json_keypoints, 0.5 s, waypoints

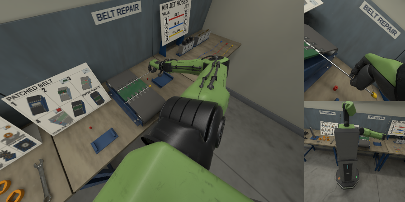R 472 -615 111, 40 -14 -91, 89 -18 42, 0, tips 14 37 123, 24 52 126, 6 51 125, -10 43 56. Base. Head -56 56. Camera 90 -59 666, 31 -46 -83, -83 -56 0
{"arm": {"points": [424.1, -598.1, 220.2, 463.0, -612.7, 107.2, 480.8, -616.3, 115.6], "thumb": [14.5, 37.0, 123.4], "index": [24.0, 51.8, 125.6], "middle": [6.0, 51.5, 125.3], "ring": [-9.9, 42.8, 56.1]}, "base": [0.0, 0.0, 0.000], "head": [-0.978, 0.980]}

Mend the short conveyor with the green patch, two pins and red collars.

{"arm": {"points": [426.5, -589.7, 221.4, 465.6, -604.5, 108.5, 483.4, -608.1, 116.9], "thumb": [15.0, 49.9, 118.6], "index": [22.1, 45.5, 123.3], "middle": [5.5, 44.6, 121.6], "ring": [-9.8, 42.4, 56.1]}}
